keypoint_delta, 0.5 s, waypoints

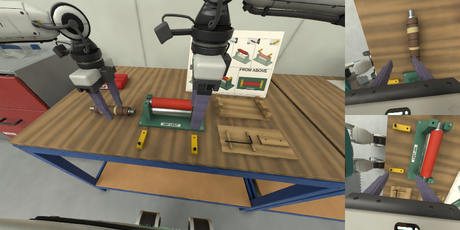R 66 236 243, 0 100 1, 11 -1 99, 89. L -221 296 320, 0 100 0, 11 0 99, 66. Base. Head 6 46. Camera 375, 0 72 70, 100 0 0

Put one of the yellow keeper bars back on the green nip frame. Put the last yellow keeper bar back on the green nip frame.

R512557473500498497500500497 L578502421501500512499499486 B500500500
